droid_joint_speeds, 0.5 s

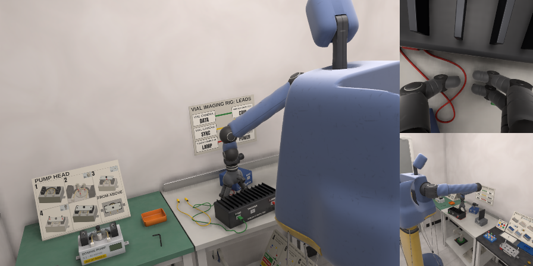R joints 90 28 -117 99 -63 -5 71, 735 -129 7, 0 0 -100, 3 100 0, 21, tips 0 -23 159, 15 21 160, -15 21 160. Torso joints 827. Base. Camera -505 833 860, 81 -52 -29, -56 -82 -11

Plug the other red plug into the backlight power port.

[-0.02, 0.00, 0.00, -0.02, 0.01, -0.01, -0.01, 0.96, 0.000, 0.017, -0.001, 0.000, -0.015, -0.001, 0.000, -0.015, 0.000, 0.000, 0.000, 0.000, 0.000]
